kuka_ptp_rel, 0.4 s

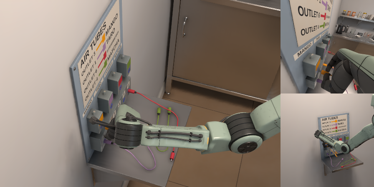R joints -27 42 65 -45 -104 116, 751 165 173, 41 -2 -91, -5 -100 0, 1, tips 23 38 129, 25 63 132, 8 54 76, -14 52 67. Torso joints 731. Camera 421 879 1291, 20 -61 -77, -94 -33 1

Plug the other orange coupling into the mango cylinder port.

PTP_REL {A1 0.21, A2 -1.40, A3 1.85, A4 -0.26, A5 2.98, A6 -0.60}
GRIP(0.0)
